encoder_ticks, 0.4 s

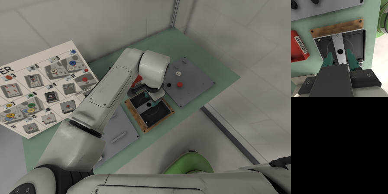R joints -66 75 104 123 -70 -86 32, 651 18 83, 0 0 -100, -100 1 0, 46. Torso joints 511. Base. Head -34 64. Camera 493 160 542, 36 -25 -90, -57 -82 0
1292,2905,3234,3444,1252,1065,2412,46,511,0,0,2048,1656,2778

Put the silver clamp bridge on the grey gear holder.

1268,2892,3265,3425,1280,1088,2443,46,511,0,0,2048,1656,2777
